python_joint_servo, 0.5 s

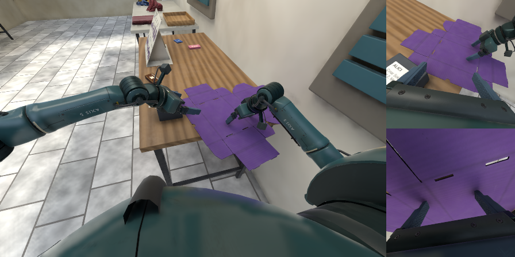R joints 19 43 -12 105 -137 86 11, 502 -340 798, 42 6 -91, -14 99 0, 110. L joints 79 22 -88 94 -108 35 10, 521 -103 916, 33 -74 -59, -91 -41 0, 110. Torso joints 329. Base. Head -14 49. Camera 105 -19 1254, 64 -16 -75, -25 -97 0
right.servo_j([0.323, 0.751, -0.207, 1.835, -2.388, 1.501, 0.199])
right.gripper.move(0.110)
left.servo_j([1.380, 0.393, -1.533, 1.644, -1.888, 0.611, 0.168])
left.gripper.move(0.110)
torso.move(0.329)
base.move(0.000, 0.000, 0.000)
head.move(-0.251, 0.851)

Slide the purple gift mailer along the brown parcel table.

right.servo_j([0.188, 0.832, -0.079, 2.027, -2.328, 1.556, 0.280])
right.gripper.move(0.092)
left.servo_j([1.381, 0.394, -1.532, 1.645, -1.888, 0.612, 0.169])
